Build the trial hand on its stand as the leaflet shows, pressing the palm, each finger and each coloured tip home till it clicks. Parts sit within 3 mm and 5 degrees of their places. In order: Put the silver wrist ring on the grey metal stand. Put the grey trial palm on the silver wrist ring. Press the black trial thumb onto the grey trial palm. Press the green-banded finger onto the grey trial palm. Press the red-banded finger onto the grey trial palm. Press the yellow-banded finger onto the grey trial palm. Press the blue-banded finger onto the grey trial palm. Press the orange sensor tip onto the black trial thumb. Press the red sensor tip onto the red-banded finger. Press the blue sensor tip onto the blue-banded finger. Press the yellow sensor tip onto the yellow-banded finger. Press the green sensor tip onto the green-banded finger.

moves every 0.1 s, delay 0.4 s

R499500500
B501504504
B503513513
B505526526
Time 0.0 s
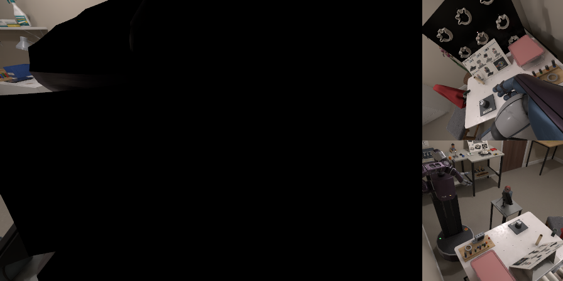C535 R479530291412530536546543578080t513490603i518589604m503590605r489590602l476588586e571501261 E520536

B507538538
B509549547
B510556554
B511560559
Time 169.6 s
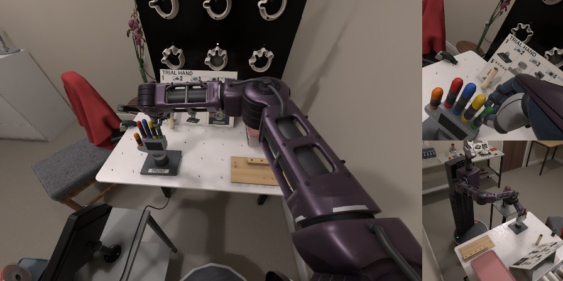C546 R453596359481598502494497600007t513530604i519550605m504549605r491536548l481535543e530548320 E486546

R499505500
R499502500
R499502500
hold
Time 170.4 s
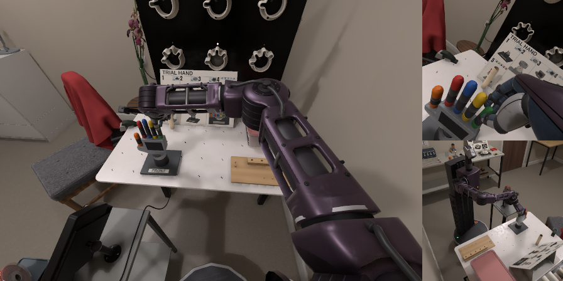C546 R453597359481598502494497600007t513530604i520550605m505549605r491536548l481535543e530549320 E486546

R499501499t500501500i500499500m499500500r500500501
R498501499t499498500i500502500m498502500r500500501
Rt499496500i500504500m499504500
R499493499t499489499i500511500m500511500r500500501l500500501
R500480498500499500500t499483499i500516500m500517500l500499503
R505473494502495501500t500488500i500511500m501512500r500497503l500499502e511484500
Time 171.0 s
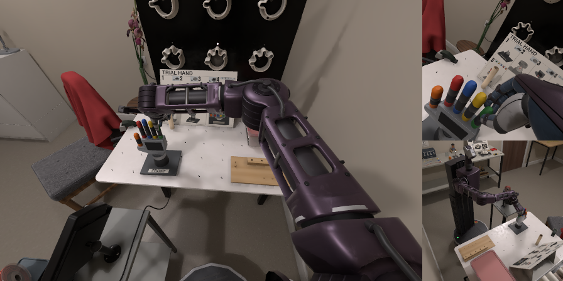C546 R453597359481598502494497600010t514528605i520551605m505550605r491536548l481535543e530549320 E486546

R512478487503490503500r500499503l501499504e527487501
R517485483504486505500e539493501
R519488482504483506500r500500502e543499500
R519490481504483506500e542502498
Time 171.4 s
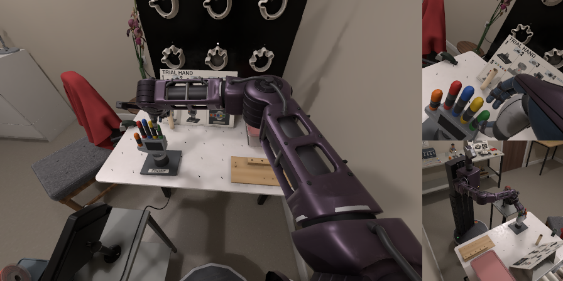C546 R454591358481598502491497600038t513514604i520565605m505565605r491535549l481534545e532545319 E486546

R518492481504483506500r500500502l500500501e541504496
R517493481503485506500r500500502l500500501e538502494
R516495483502487505500l500500501
R511496487501491503500
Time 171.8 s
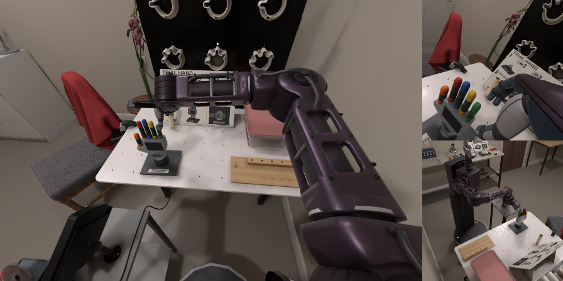C546 R461586351472596503470489595041t513513604i520566605m505566605r491534552l482533548e548544320 E486546

Rr500500501l500500501
R499500497500499501500
hold
R500500499r500499501
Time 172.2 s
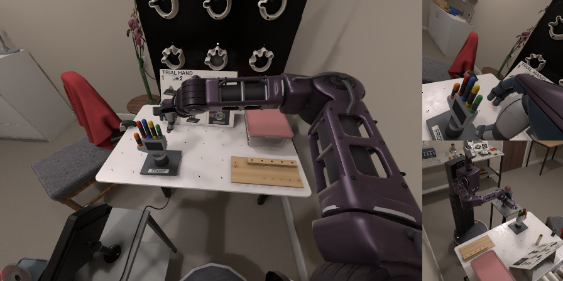C546 R467583345466594501455483588041t513513605i520566605m505566605r491534554l482533549e559545318 E486546

hold
hold
hold
hold
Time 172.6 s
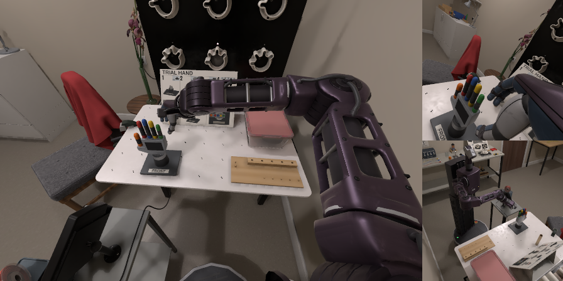C546 R468583344464593500454482587041t513513605i520566605m505566605r492534555l482533550e562545317 E486546

hold
hold
hold
hold
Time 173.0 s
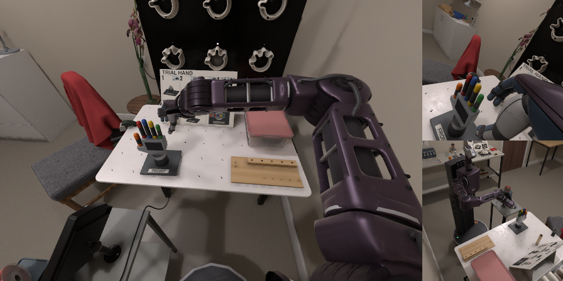C546 R468583345464593500454482587041t513513605i520566605m505566605r492533556l482533550e562545317 E486546

hold
hold
hold
hold
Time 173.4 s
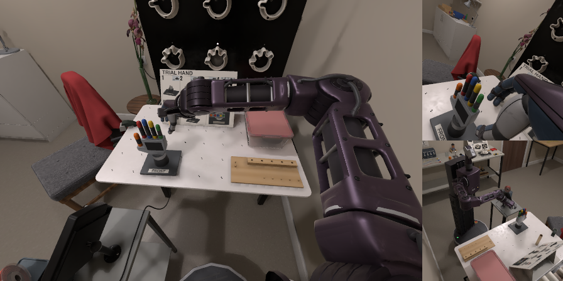C546 R468583345464593500454482587041t513513605i520566605m505566605r492533556l482533550e562545317 E486546

done
